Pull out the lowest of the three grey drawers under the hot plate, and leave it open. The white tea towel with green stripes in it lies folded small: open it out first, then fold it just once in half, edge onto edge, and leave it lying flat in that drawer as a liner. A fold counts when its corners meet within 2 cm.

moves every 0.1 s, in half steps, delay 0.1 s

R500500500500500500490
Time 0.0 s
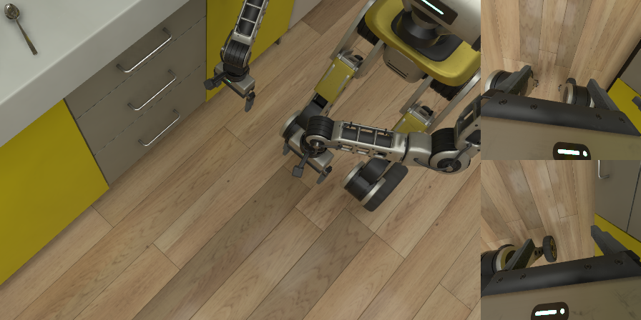C566 R517818443500600500427500568110e542726499 L564807383500600500427500568110e633741366

R483488495504500504500 L502486480496500504500
R456470489512500514489 L505464447491498513500
R437456483518500519500 L507448425488498519500
R433454481518500519490 L507444419485500519500
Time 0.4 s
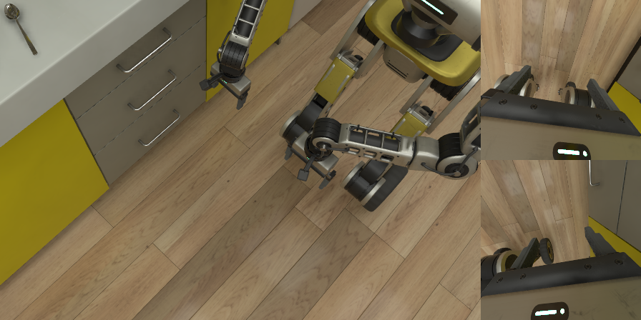C566 R509813441492599508427489568089e539726496 L565801374492600495427498568110e639740361

R433454481518500519500 L506444421484498520500
R433454481518500519489 L506444421484498520500
R434454480519500521500 L507444419485498519500
R433456481519500521490 L505444418485498519500
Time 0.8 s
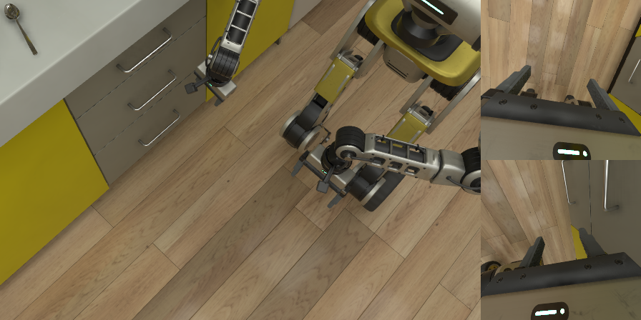C566 R495803437478595520430470565068e533728489 L566788357478596483426495568110e649738352

R433454481518500519500 L504444419485498522500
R433454481518500519489 L506444421485498522500e544474456
R433454481519500521500 L507444419485500519500e542470457
R433454481519500521490 L505444418485498519500e541470465
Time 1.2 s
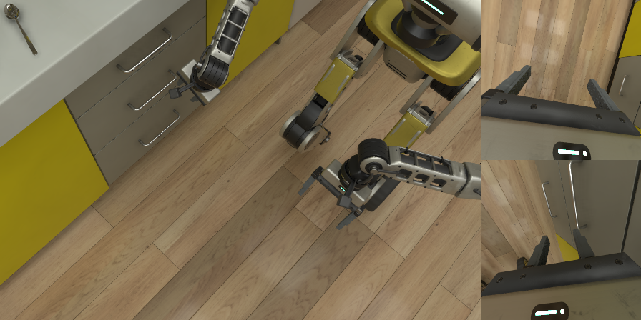C566 R482795433466589531435454561047e528728482 L567778342465590474427491567110e656734345

R433454481518500519500 L506444421485498519500
R433454481518500519500 L507444419484498520500
R450466486515500514500 L506458440488500516500
R477482495507500507500 L503482473
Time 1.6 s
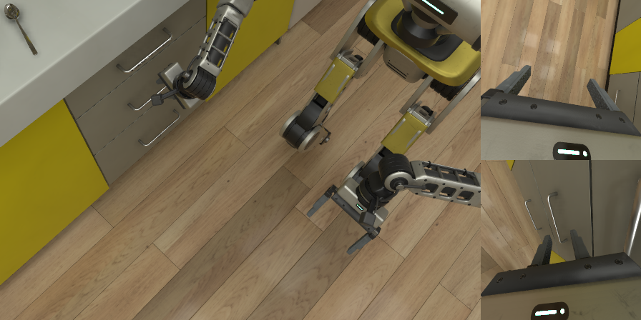C566 R468785429454578543443437553037e522727471 L569766324453581464427488568110e665727338

R496496499
hold
hold
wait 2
R500502500
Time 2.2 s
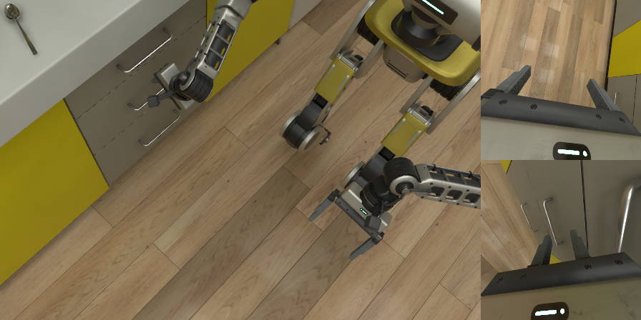C566 R466784429453577544444436552037e521726469 L569765323452580463428488568110e667726337

hold
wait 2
R500502500 L500502500
R500508500e499508501 L500508500e499508499
R500518500e499516501 L500516500e499518499
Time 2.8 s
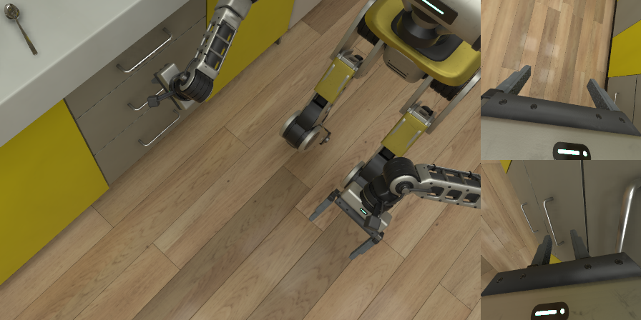C566 R466784429453577544444436552037e521727469 L569765323452580463428488568110e667727337

R500524500e499526501 L500524500e499526499
R500530500e500532500 L500530500e500532500
R500538500e500538500 L500538500e500538500
R500548500e501542499 L500546500e501542501
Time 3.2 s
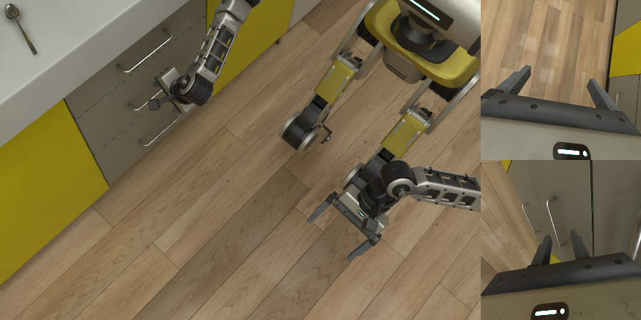C566 R466790429453577544444436552037e521734469 L569771323452580463428488568110e667733337

R500554500e503544497 L500554500e500544503
R500548500e501542499 L500548500e500542503
R500542500e500542500 L500542500e500542500
R500540500e500542500 L500540500e500542500
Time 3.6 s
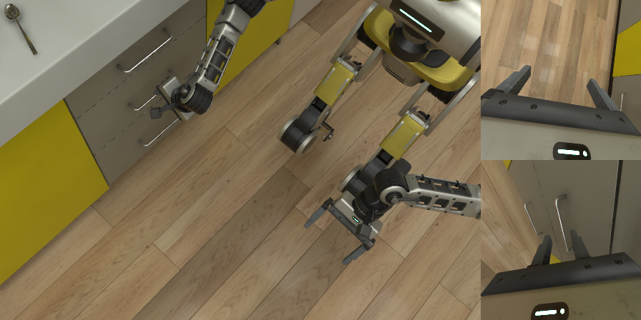C566 R466801429453577544444436552037e521743469 L569781323452580463428488568110e667742337

R500542500e500542500 L500542500e500542500
R500542500e500542500 L500542500e500542500
R500544500e500542500 L500544500e500542500
R500540500e500542500 L500540500e500542500
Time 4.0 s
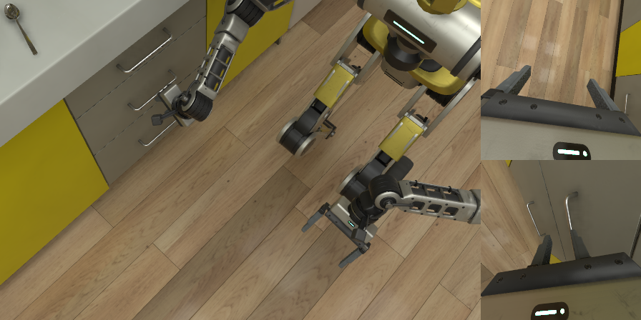C566 R466809429453577544444436552037e521750469 L569789323452580463428488568110e667749337

R500538500e500542500 L500538500e499540499
R500542500e500542500 L500542500e500542500
R500542500e500542500 L500542500e500542500
R501540499e499542501 L500540500e500542500
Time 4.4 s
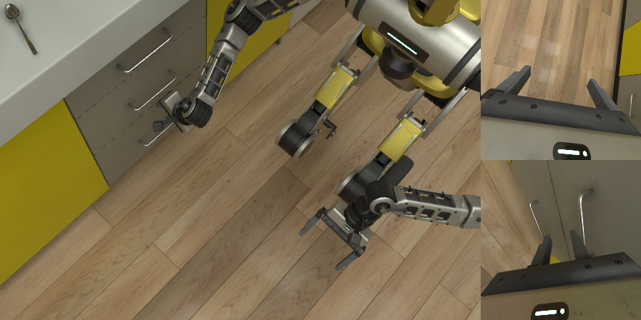C566 R466818429453577544444436552037e521759469 L569798323452580463428488568110e667758337

R500542500e500542500 L500540500e500542500
R500542500e500542500 L500542500e500542500
R500544500e500542500 L500544500e500542500
R500542500e500542500 L500542500e500542500
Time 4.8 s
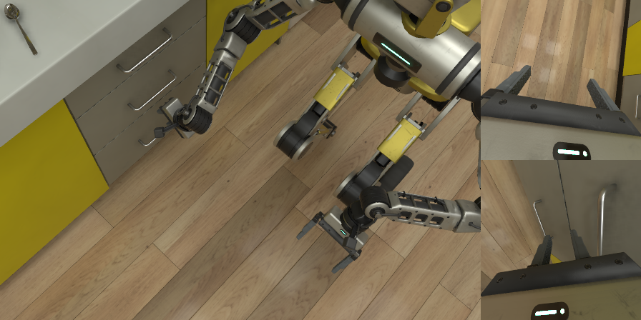C566 R466828429453577544444436552037e521770469 L569808323452580463428488568110e667770337

R500542500e500542500 L500542500e500542500
R500538500e499542501 L500540500e500542500
R501540501e499542501 L500540500e500542500
R500542500e500542500 L500540500e500542500
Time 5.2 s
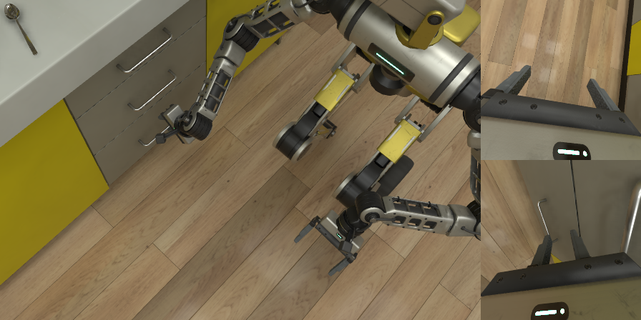C566 R466836429453577544444436552037e521777469 L569816323452580463428488568110e667776337

R500546500e501542499 L500544500e500542500
R500542500e500542500 L500544500e500542500
R500542500e500542500 L500542500e500542500
R500542500e500542500 L500540500e500542500
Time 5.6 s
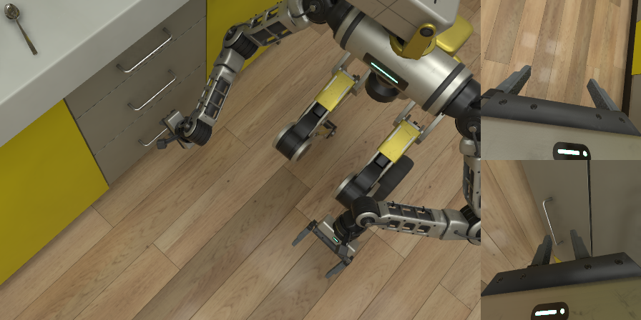C566 R466846429453577544444436552037e521788469 L569827323452580463428488568110e667788337

R500542500e500542500 L500542500e500542500
R500540500e500542500 L500542500e500542500
R500540500e500542500 L500542500e500542500
R500538500e499540501 L500538500e500540497
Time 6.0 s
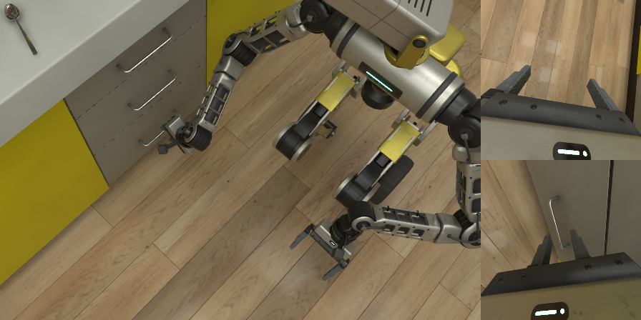C566 R466854429453577544444436552037e521795469 L569834323452580463428488568110e667794337

R500532500e497540503 L500530500e498538496
R500522500e497532503 L500522500e498532496
R500514500e499518501 L500514500e499518499
hold
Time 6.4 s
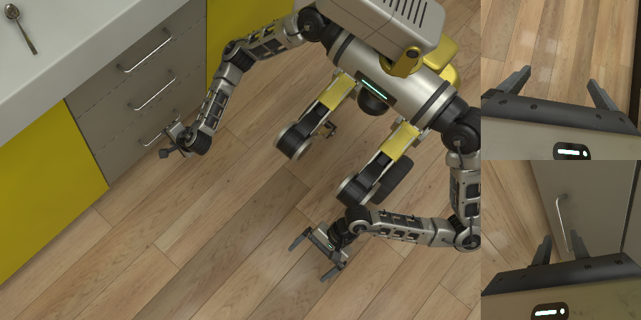C566 R466861429453577544444436552037e521804469 L569841323452580463428488568110e667803337

hold
hold
hold
R486526515
R473550532
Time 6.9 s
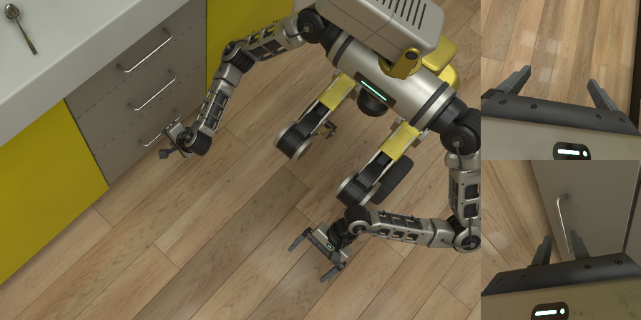C566 R466861429453577544444436552037e521804469 L569842323452580463428488568110e667803337

R469558539
R472550534
R477540525
R481530518499500501494
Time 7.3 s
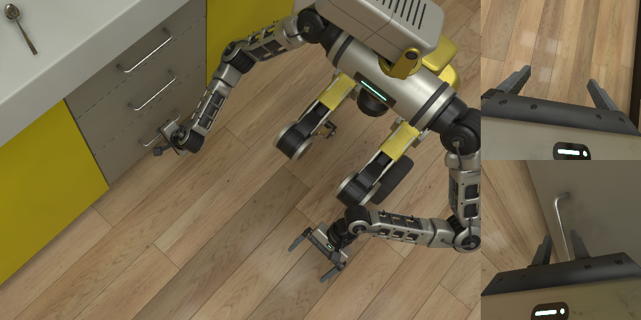C566 R460873437453577544444436552037e522804469 L569842323452580463428488568110e667803337

R486524512
R489518509500500500500
R495510506
hold
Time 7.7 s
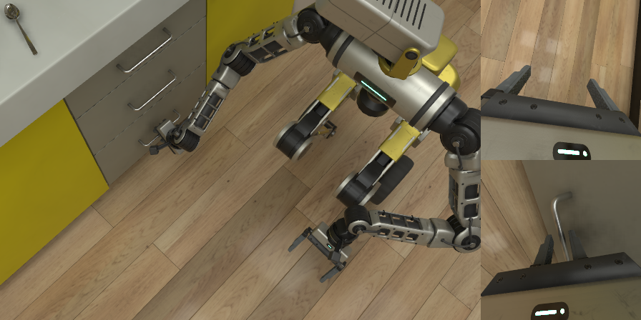C566 R457878440453577544444436552031e522804467 L569842323452580463428488568110e667803337

hold
R500500500500500500485
hold
R500500500
